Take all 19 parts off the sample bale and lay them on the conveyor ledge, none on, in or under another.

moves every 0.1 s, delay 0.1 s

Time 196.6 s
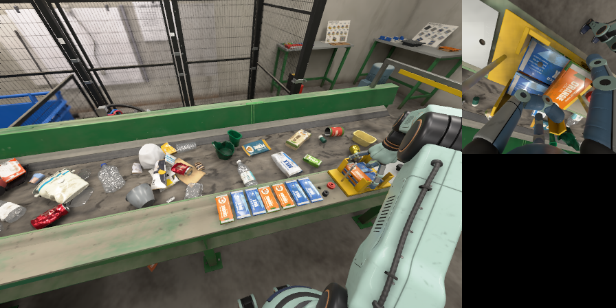C545 R652645367500600501403500478118t500527598i575543644m425543644e598552307

Rt500499499i497498501m504498501
Rt500500499i497499501
Ri499499500m503499501
Ri498499500m504498501
Rt500500501
Rt500500501i497499500m503498500
Rt500501501i497498500m503498500
Rt500501501i497498500m503498500
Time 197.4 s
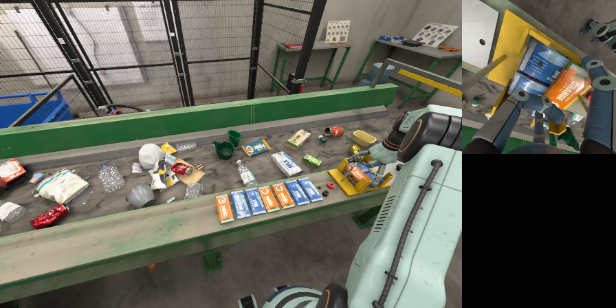C545 R652645367500600501403500478106t500526596i569540646m433539646e598552307

Rt500501502i496497501m504498501
Rt500500501i493497502m506498501
Rt500499499i493497502m507498501
Rt500499499
R501500500t500499498i493499501
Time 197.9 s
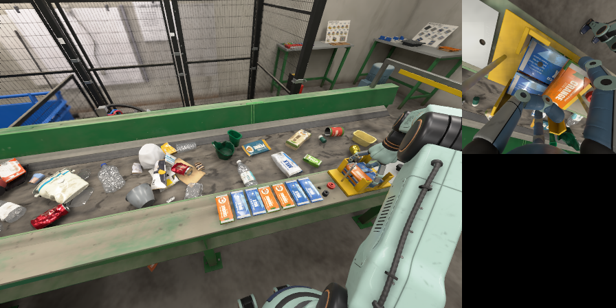C545 R652645367500600501403500478102t500526597i567537646m435536646e598552307

R504498501m505499501
R508493502
R509485503
R508476503
R505466501
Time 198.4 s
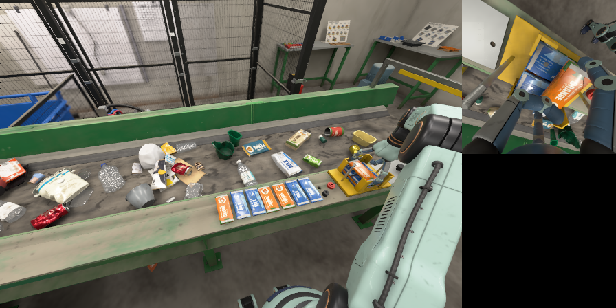C545 R655640368500600500403500478101t500526596i566537646m435536646e599553307

R501459500
R496458499
R491462498
R481474496
R472487494
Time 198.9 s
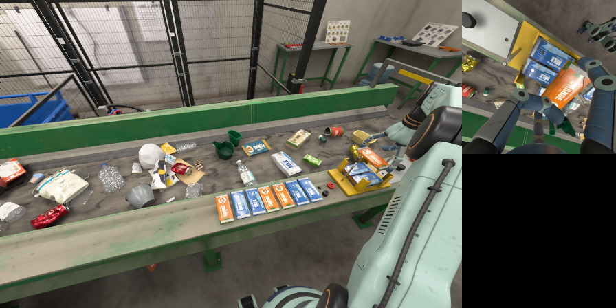C545 R653620367500600501402500478101t500526596i566537646m435536646e596547304

R469494493
R473498493499500500500
R484500496
hold
hold
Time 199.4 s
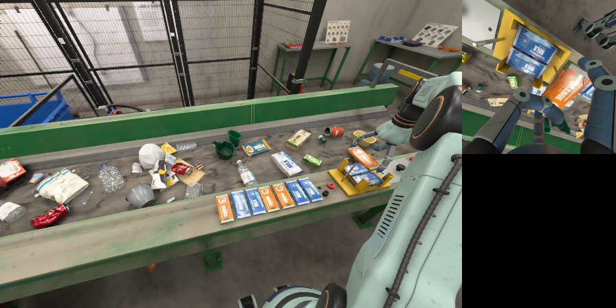C545 R641617364501600500403501478101t500526596i566537646m435536646e587537299

hold
R485500497500500501500
R469499493
R454498489
R444499486
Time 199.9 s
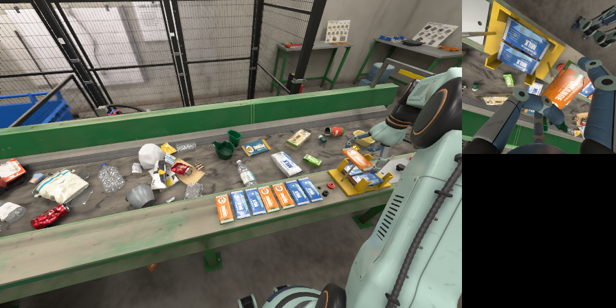C545 R632617362500600500403500478101t500526596i566537646m435536646e583533297

R439500486
R438500486
R440502486
R441505486
R440507486
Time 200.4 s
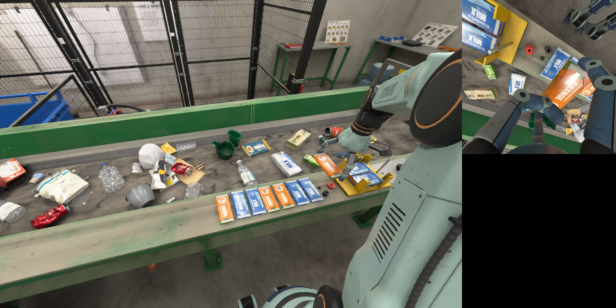C545 R599618355500600501403500478101t500526596i566537646m435536646e565520286

R439509485
R440511486
R441512486
R440512486
R439512486499499501500
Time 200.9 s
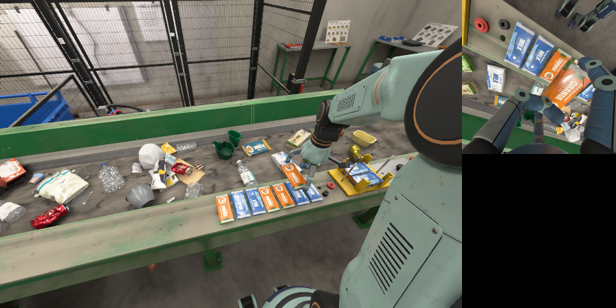C545 R566624347500600501403501478101t500526596i566537646m435536646e553515276

R439512486
R440512486
R441512486
R440512486
R440512487
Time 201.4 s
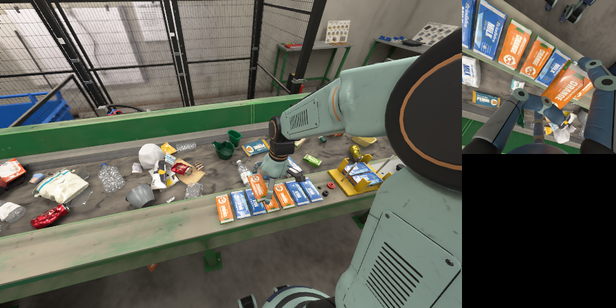C545 R534631339501600500403501477101t500526596i566537646m435536646e545514273

R439513486
R440513486
R442515487
R446523488
R452532490
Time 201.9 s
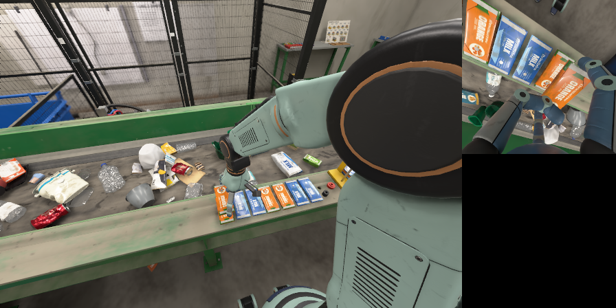C545 R501639332500600500403500477101t500526596i566537646m435536646e536516277

R468537493
R484536497
R495526500500500501500
R499516500
R500507500
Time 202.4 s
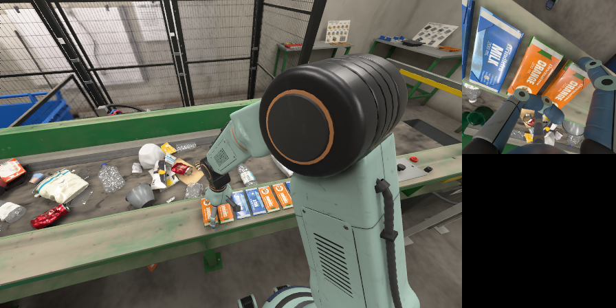C545 R489655329500600500403500477102t500526596i566537646m435536646e523524287

hold
hold
hold
hold
Rt500500499i503502500m497501500
Rm498501500
